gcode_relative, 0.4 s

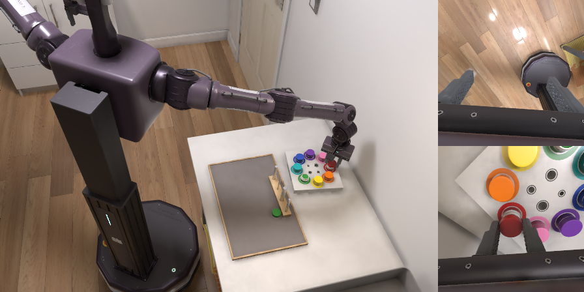R 366 -721 65, 8 -1 -100, 11 99 0, 33. L 437 421 343, 0 0 -100, 0 -100 0, 110. Base. Camera -688 -643 1302, 59 23 -77, 38 -92 2

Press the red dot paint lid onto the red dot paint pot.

T1 G91 G1 X-0.8 Y1.0 Z-1.9 A0.0 B0.0 C0.0 S23.4
